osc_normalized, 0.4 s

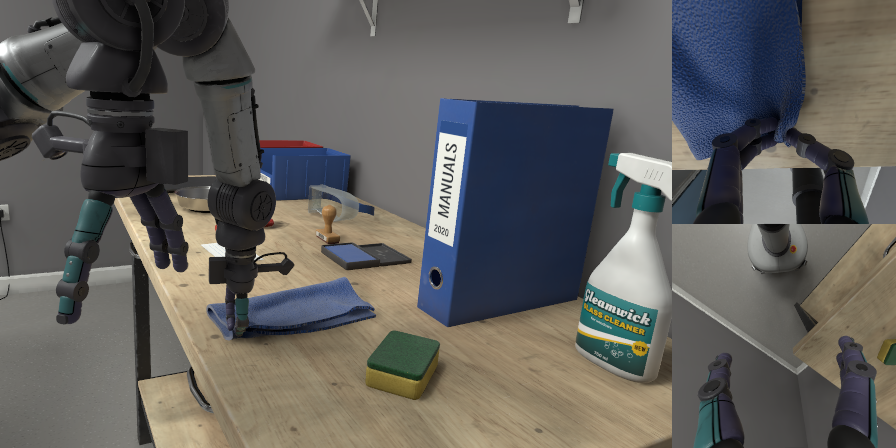R 326 21 202, 0 0 -100, 0 100 0, 83, tips 0 -50 96, 8 49 97, -8 49 97. L 248 328 15, -3 4 -100, 58 -81 -5, 5, tips 0 6 91, 8 -10 94, -8 -9 94. Camera 550 -258 337, -28 92 -26, 95 31 6

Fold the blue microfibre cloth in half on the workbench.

[0.000, 0.000, 0.000, 0.000, 0.000, 0.000, -1.00, 0.000, 0.000, 0.000, 0.000, 0.000, 0.000, 0.000, 0.000, 0.000, -0.019, 0.024, -0.002, 0.000, 0.000, 0.000, 1.00, 0.000, -0.019, -0.006, 0.000, 0.023, -0.007, 0.000, 0.016, -0.003]
